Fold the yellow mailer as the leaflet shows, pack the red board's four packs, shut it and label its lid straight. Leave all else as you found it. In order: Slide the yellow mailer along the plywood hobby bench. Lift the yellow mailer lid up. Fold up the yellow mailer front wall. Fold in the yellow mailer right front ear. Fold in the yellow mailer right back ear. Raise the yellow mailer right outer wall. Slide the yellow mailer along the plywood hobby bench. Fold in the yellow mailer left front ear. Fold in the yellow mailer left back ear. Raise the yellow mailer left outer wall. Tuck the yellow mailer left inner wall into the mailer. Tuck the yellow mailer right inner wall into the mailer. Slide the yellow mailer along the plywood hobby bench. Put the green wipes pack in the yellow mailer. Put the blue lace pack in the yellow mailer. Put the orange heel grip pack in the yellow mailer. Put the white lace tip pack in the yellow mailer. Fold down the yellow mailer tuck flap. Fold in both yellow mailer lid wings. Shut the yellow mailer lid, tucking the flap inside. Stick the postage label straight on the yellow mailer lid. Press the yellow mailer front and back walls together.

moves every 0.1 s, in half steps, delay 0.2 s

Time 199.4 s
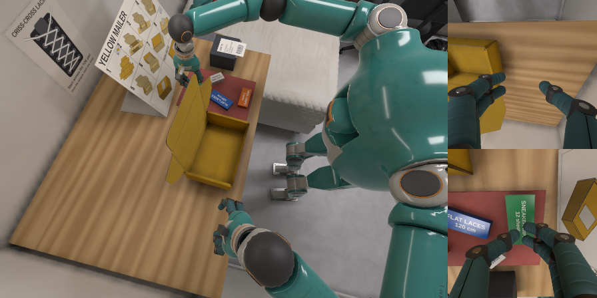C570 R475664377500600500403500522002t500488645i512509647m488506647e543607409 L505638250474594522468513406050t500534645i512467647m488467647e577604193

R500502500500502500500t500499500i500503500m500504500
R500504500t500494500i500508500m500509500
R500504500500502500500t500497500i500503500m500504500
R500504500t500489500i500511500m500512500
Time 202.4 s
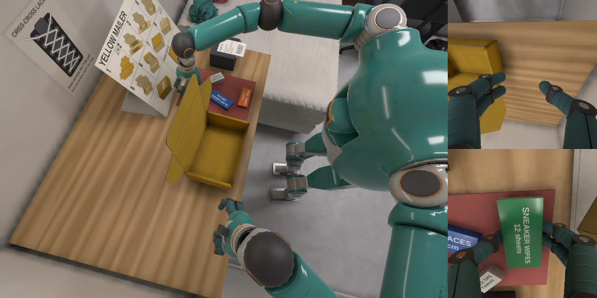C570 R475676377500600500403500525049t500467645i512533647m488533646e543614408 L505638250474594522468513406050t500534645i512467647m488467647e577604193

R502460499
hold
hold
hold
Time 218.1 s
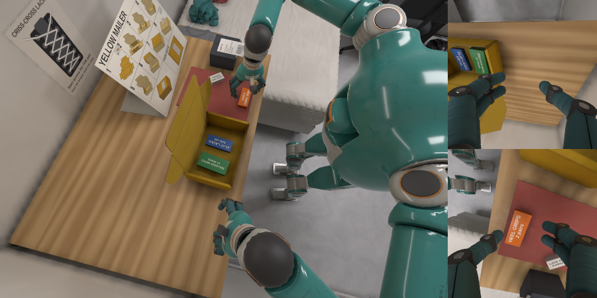C570 R529661367500600500400500492058t500462646i512538647m488537647e557605435 L505638250474594522468513406050t500534645i512467647m488467647e577604193

R508510521500530500500
R508510521500530500500
R507508519500528500500
R503504512500518500500
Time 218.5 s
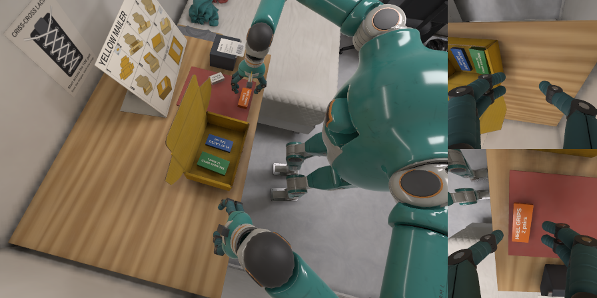C570 R530664372500600500401499516058t500462646i512538647m488537647e561605439 L505638250474594522468513406050t500534645i512467647m488467647e577604193

hold
hold
R497524499
R497548499500502500500
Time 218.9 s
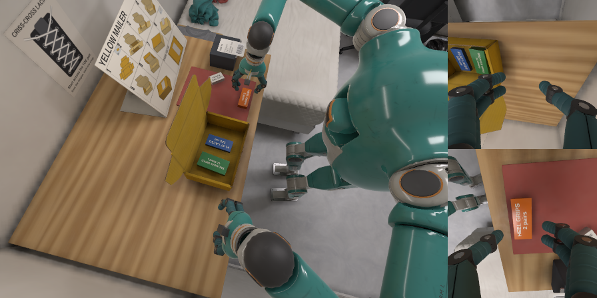C570 R531664374499600500404499527058t500462646i512538647m488537647e563605441 L505638250474594522468513406050t500534645i512467647m488467647e577604193

R496556498499504498500
R496552498
R497540499500502500500
R499526498
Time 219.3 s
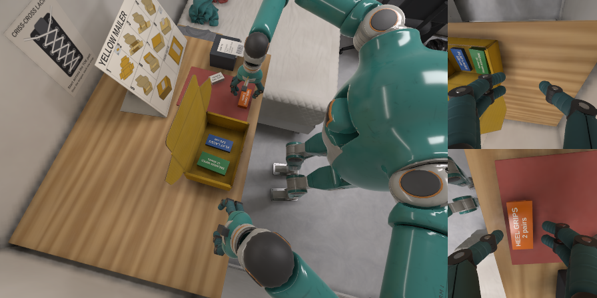C570 R530674374501600500404501528058t500462646i512538647m488537647e563610441 L505638250474594522468513406050t500534645i512467647m488467647e577604193

R499512498
R500504500
hold
Rt500504500i500496500m500496500
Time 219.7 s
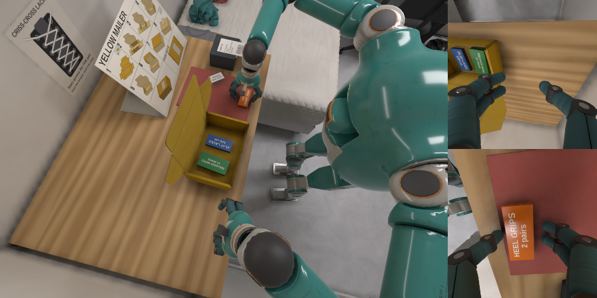C570 R530679373500600500404500529058t500462646i512538647m488537647e562613440 L505638250474594522468513406050t500534645i512467647m488467647e577604193

Rt500505500i500495500m500495500
Rt500505500i500495500m500495500
Rt500505500i500495500m500495500
Rt500505500i500494500m500495500
Rt500506500i500494500m500495500
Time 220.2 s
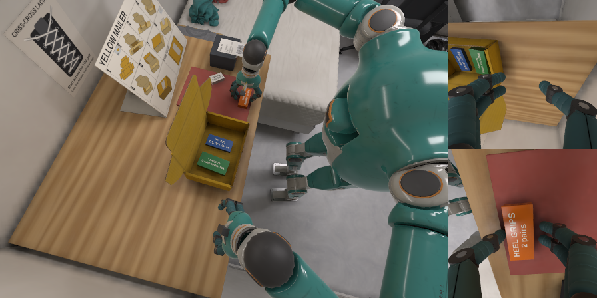C570 R530679374500600500404500529049t500467646i512533647m488532647e563613440 L505638250474594522468513406050t500534645i512467647m488467647e577604193

Rt500506500i500494500m500495500
Rt500506500i500494500m500495500
Rt500501500i500499500m500499500
Rt500509497i500493498m500494498
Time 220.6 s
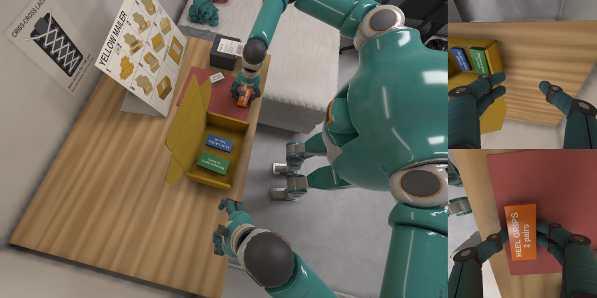C570 R530679374500600500404500529037t500473646i512527647m488527647e563613440 L505638250474594522468513406050t500534645i512467647m488467647e577604193

Rt500517494i500487496m500487496
Rt500523491i500482494m500483495
hold
Ri500482494m500483495
R500496500
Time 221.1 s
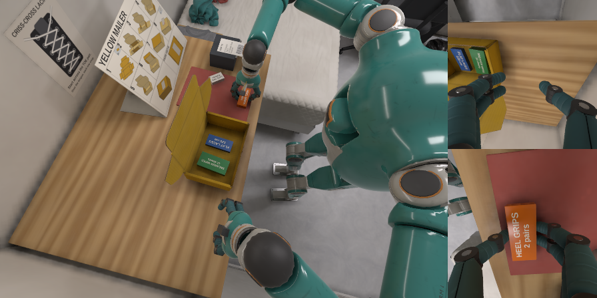C570 R530679374500600500404500529034t500475645i512526647m488526646e563613440 L505638250474594522468513406050t500534645i512467647m488467647e577604193

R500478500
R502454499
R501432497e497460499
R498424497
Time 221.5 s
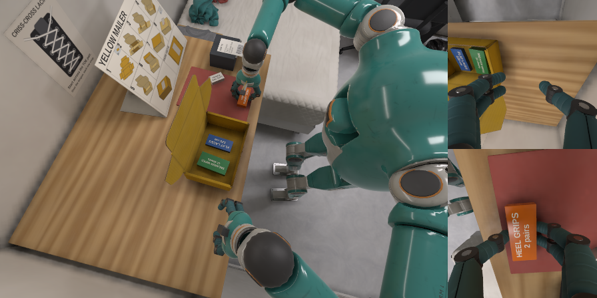C570 R530677374500600500404500529034t500475645i512525647m488526646e563612440 L505638250474594522468513406050t500534645i512467647m488467647e577604193

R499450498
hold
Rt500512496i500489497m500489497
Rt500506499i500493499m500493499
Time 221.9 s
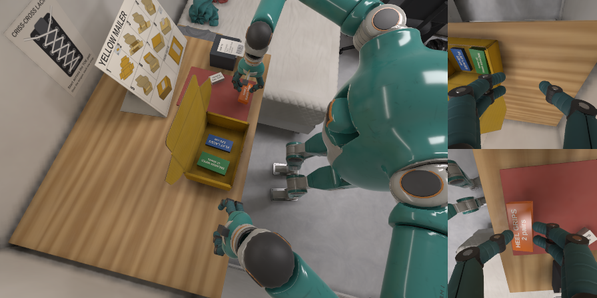C570 R530663373500600500404500529013t500487641i512516644m488517644e562605440 L505638250474594522468513406050t500534645i512467647m488467647e577604193

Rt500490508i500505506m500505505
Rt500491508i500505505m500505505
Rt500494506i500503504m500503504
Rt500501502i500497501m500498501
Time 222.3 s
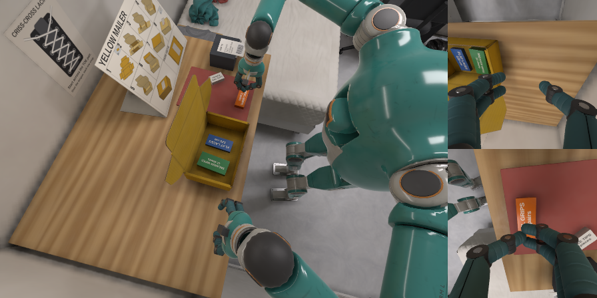C570 R530664373500600500404500529000t500495640i512507643m488508643e562605440 L505638250474594522468513406050t500534645i512467647m488467647e577604193

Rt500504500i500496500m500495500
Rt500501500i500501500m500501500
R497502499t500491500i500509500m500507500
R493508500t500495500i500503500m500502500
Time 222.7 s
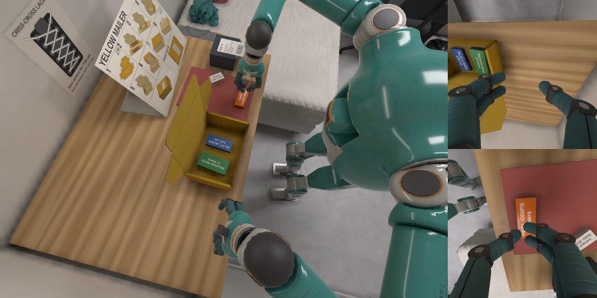C570 R530664373500600500404500529002t500491645i512509647m488510647e562605440 L505638250474594522468513406050t500534645i512467647m488467647e577604193

R490512499t500491500i500507500m500507500
R490512499501500502500t500494500i500505500
R490512499t500491500i500510500m500510500
R490512499t500485500i500516500m500515500
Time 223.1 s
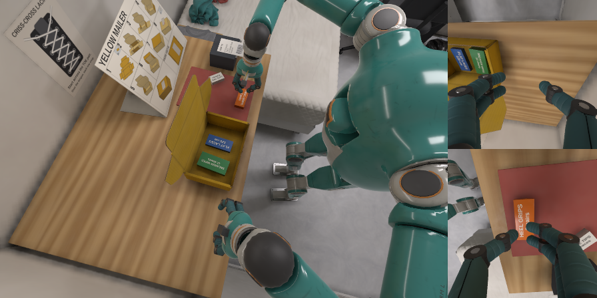C570 R529665373500600500404500529012t500485645i512514647m488514647e562606440 L505638250474594522468513406050t500534645i512467647m488467647e577604193

R493536500500502500500t500483500i500518500m500518500
R496566500m500513500
R497566499
R500542500
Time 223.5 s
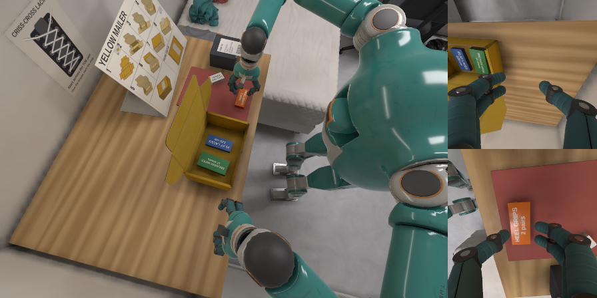C570 R527670373500600501404500530043t500469646i512530647m488529647e561608439 L505638250474594522468513406050t500534645i512467647m488467647e577604193

R500518500
hold
R501504502m500501500
Rt500505500i500495500m500495500
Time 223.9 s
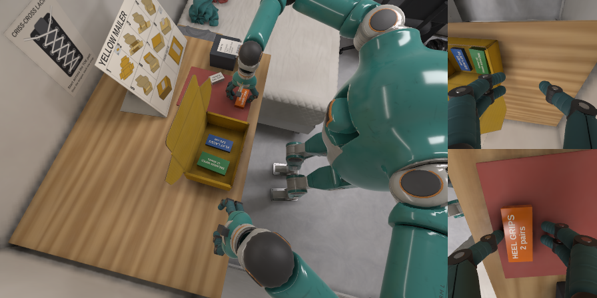C570 R526679373499600501405499530056t500463646i512536646m488536646e561614438 L505638250474594522468513406050t500534645i512467647m488467647e577604193

hold
hold
Rt500505500i500495500m500495500
R500498500t500505500i500495500m500495500
R500478500t500505500i500495500m500495500
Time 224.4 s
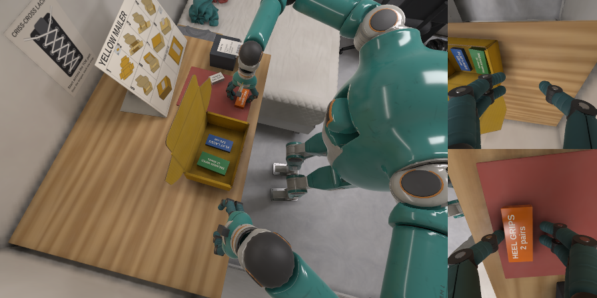C570 R526679373499600500405499530052t500465646i512534647m488533647e561614439 L505638250474594522468513406050t500534645i512467647m488467647e577604193

R497450499t500506500i500495500m500495500
R498426501t500506500i500495500m500495500e498458501
R500428500t500506500i500495500m500495500e498458501
R500458500t500506500i500495500m500495500
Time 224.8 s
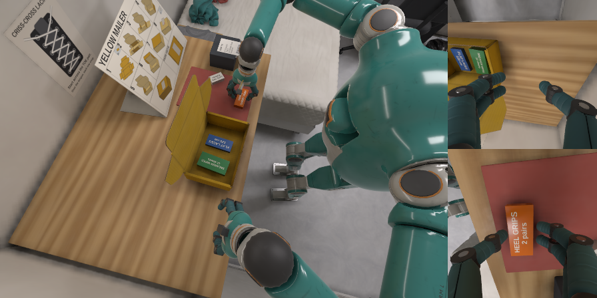C570 R526674373499600500405499530041t500470646i512529647m488528647e561611439 L505638250474594522468513406050t500534645i512467647m488467647e577604193

Rt500506500i500495500m500495500
R500500500t500506500i500495500m500495500
R500500500t500506500i500495500m500495500
Rt500506500i500495500m500495500
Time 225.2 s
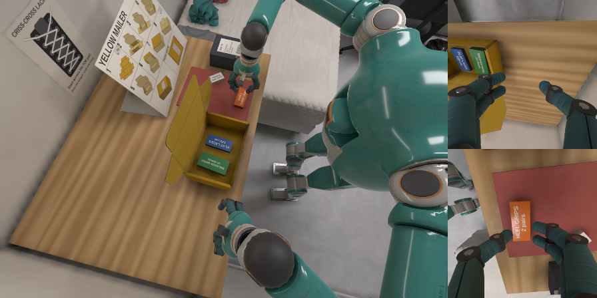C570 R526664373499600501405499530028t500478646i512523647m488522647e561606439 L505638250474594522468513406050t500534645i512467647m488467647e577604193

Rt500506500i500495500m500495500
Rt500506500i500495500m500495500
Rt500506500i500495500m500495500
Rt500506500i500495500m500495500
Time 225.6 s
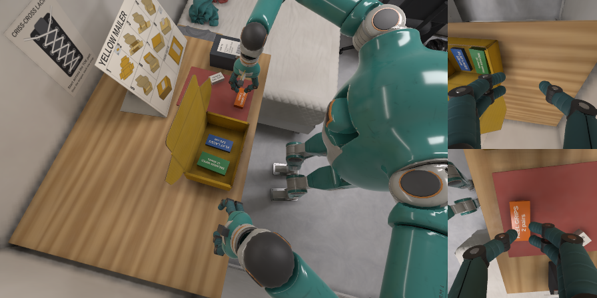C570 R526664373500600501405499530015t500485646i512517647m488516647e561605439 L505638250474594522468513406050t500534645i512467647m488467647e577604193

Rt500506500i500495500m500495500
Rt500495500i500501500m500502500
R500502500t500489500i500506500m500507500
R500506500t500496500i500501500m500501500
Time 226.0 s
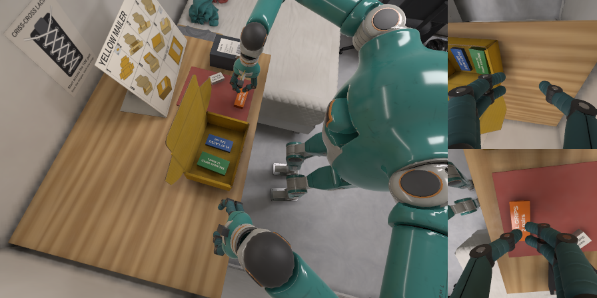C570 R526664373500600501405499530002t500492646i512511647m488511647e561605439 L505638250474594522468513406050t500534645i512467647m488467647e577604193

R503508501t500492500i500507500m500507500
R503508501500502500500t500497500i500503500m500502500
R501508502t500489500i500511500m500511500
R501512502t500483500i500517500m500517500
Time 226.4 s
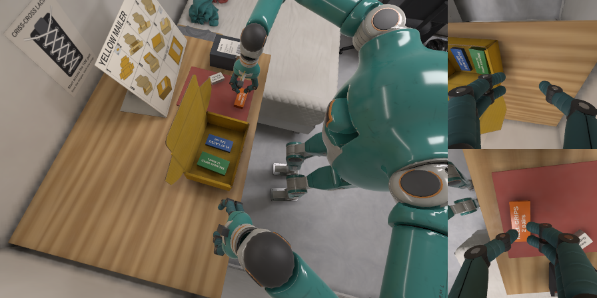C570 R526665373500600500405500530013t500485646i512514647m488515647e561606439 L505638250474594522468513406050t500534645i512467647m488467647e577604193

R503534501t500482500i500518500m500518500
R504556500
R503556501
R500544500
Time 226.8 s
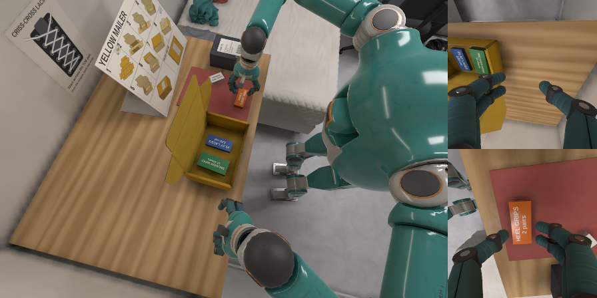C570 R527669373500600501405499531045t500468646i512530647m488530647e561608439 L505638250474594522468513406050t500534645i512467647m488467647e577604193

R498524501
R500508500
R500500500
hold
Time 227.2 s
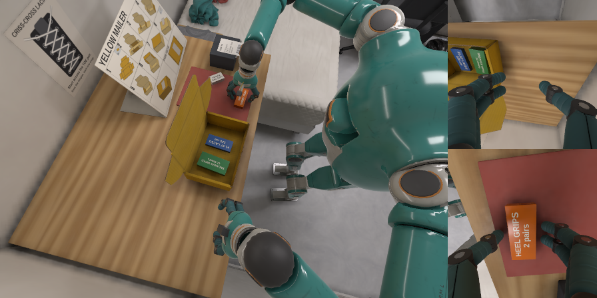C570 R527679373500600501405500531057t500462646i512536647m488536647e561613439 L505638250474594522468513406050t500534645i512467647m488467647e577604193

Rt500504500i500497500m500496500
Rt500505500i500495500m500495500
Rt500506500i500495500m500495500
Rt500506500i500495500m500495500
Rt500506500i500495500m500495500
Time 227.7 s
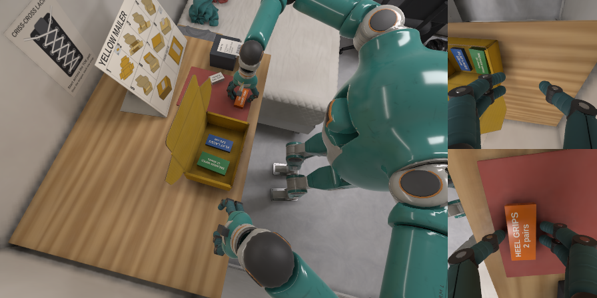C570 R527679373500600501405499531050t500466646i512533647m488533647e561613439 L505638250474594522468513406050t500534645i512467647m488467647e577604193

Rt500506500i500495500m500495500
Rt500506500i500495500m500495500
Rt500503500i500495500m500494500
Rt500505498i500497499m500497499
